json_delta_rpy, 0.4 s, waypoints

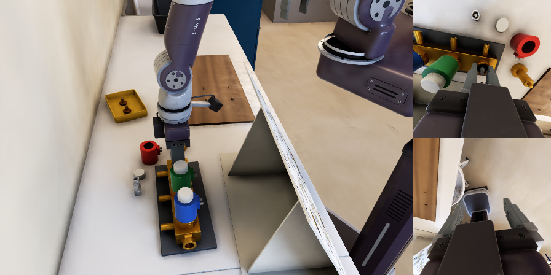R 453 -145 217, 0 0 -100, 0 -100 0, 94. L 222 524 69, 0 0 -100, 87 -50 0, 24. Base. Camera -235 828 571, 59 -51 -63, -64 -77 2

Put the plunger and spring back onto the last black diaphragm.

{"right": {"position": {"x": 0.1, "y": -0.4, "z": -0.1}, "rotation": {"roll": 0.1, "pitch": 0.0, "yaw": 0.0}}, "left": {"position": {"x": 6.4, "y": 25.3, "z": 26.8}}, "base": {"forward": 0.1, "left": 0.0, "turn_left": 0.0}}
